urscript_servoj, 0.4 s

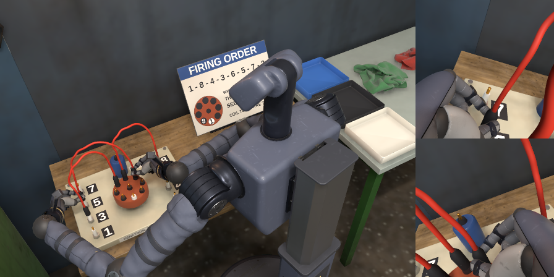R joints 52 -10 -89 87 -10 -87 151, 500 232 129, 50 66 -56, 79 -61 -1, 2, tips 19 36 123, 15 62 125, 7 45 62, -10 44 56, -22 42 50. L joints 11 49 5 72 101 -60 -3, 557 434 100, 14 -79 -59, -98 -18 -1, 2, tips 20 -36 123, 15 -61 126, 7 -45 62, -10 -43 56, -22 -42 51. Torso joints 681. Base. Camera -459 571 1218, 59 -41 -70, -62 -78 -6
servoj([0.9071, -0.1732, -1.5506, 1.5137, -0.1800, -1.5265, 2.6398]) # right
rq_move(249) # right
set_thumb([0.019, 0.036, 0.123]) # right
set_index([0.015, 0.062, 0.125]) # right
set_middle([0.007, 0.045, 0.062]) # right
set_ring([-0.010, 0.044, 0.056]) # right
set_little([-0.022, 0.042, 0.050]) # right
servoj([0.1984, 0.8491, 0.0912, 1.2486, 1.7637, -1.0478, -0.0488]) # left
rq_move(250) # left
set_thumb([0.020, -0.036, 0.123]) # left
set_index([0.015, -0.061, 0.126]) # left
set_middle([0.007, -0.045, 0.062]) # left
set_ring([-0.010, -0.043, 0.056]) # left
set_little([-0.022, -0.042, 0.051]) # left
set_torso([0.681])
set_base([0.000, 0.000, 0.0000])

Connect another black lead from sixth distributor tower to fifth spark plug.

servoj([0.9168, -0.1422, -1.5618, 1.5878, -0.1679, -1.5700, 2.6462]) # right
rq_move(238) # right
set_thumb([0.018, 0.033, 0.124]) # right
set_index([0.015, 0.065, 0.125]) # right
set_middle([0.006, 0.045, 0.062]) # right
set_little([-0.022, 0.042, 0.051]) # right
servoj([0.1920, 0.8464, 0.1459, 1.2526, 1.7357, -1.0975, -0.0406]) # left
rq_move(238) # left
set_thumb([0.020, -0.032, 0.123]) # left
set_index([0.015, -0.065, 0.126]) # left
set_base([0.000, 0.000, 0.0002])
